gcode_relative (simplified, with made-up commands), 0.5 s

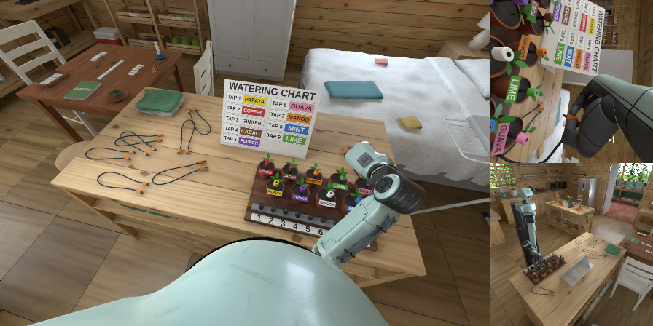R 598 -280 1026, 59 -54 -59, 70 72 4, 0, tips 23 41 129, 25 67 131, 8 54 75, -13 51 67. Base. Camera 102 18 1548, 59 15 -79, 25 -97 0

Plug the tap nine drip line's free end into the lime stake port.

G91 G1 X0.1 Y9.7 Z-10.9 A-6.4 B-6.5 C3.6 S0.0
